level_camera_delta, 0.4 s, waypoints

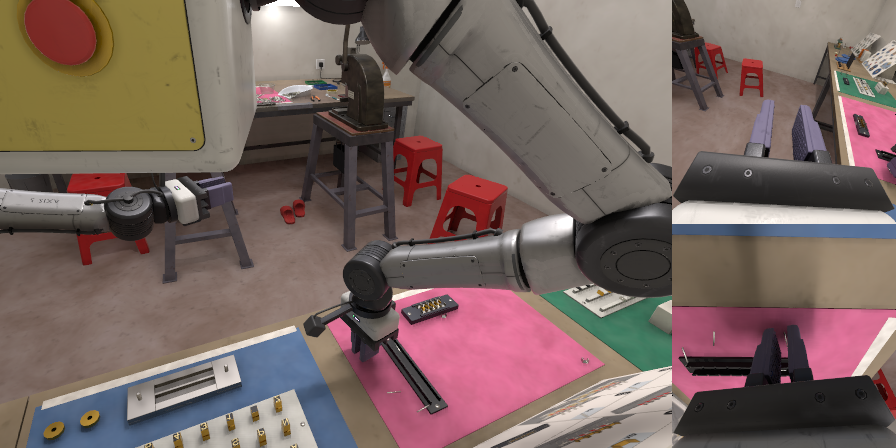R 70 527 466, 0 100 0, -59 0 81, 12. L -219 333 691, 77 0 64, 64 0 -77, 24. Base. Camera 554, 2 51 86, 100 -3 0

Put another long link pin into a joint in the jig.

R499514500500500500500 L500500500 B500500500
